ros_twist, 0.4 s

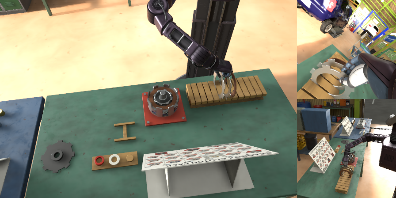R 454 37 160, -6 17 -98, -31 94 18, 11, tips 12 28 105, 20 52 106, 5 51 105, -8 33 55, -18 33 50. Base. Camera 1153 -117 912, -56 -17 -81, -20 98 -6

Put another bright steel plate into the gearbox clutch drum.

twist: {linear: {x: -0.002, y: -0.001, z: -0.014}, angular: {x: 0.00, y: 0.00, z: 0.00}}
gripper: {position: 0.000}
thumb: {thumb_x: 0.000, thumb_y: 0.020, thumb_z: -0.002}
index: {index_x: -0.002, index_y: -0.023, index_z: -0.002}
middle: {middle_x: 0.000, middle_y: -0.018, middle_z: 0.000}
ring: {ring_x: 0.000, ring_y: 0.000, ring_z: 0.000}
little: {little_x: 0.000, little_y: 0.000, little_z: 0.000}
cmd_vel: {linear: {x: 0.000, y: 0.000}, angular: {z: 0.000}}
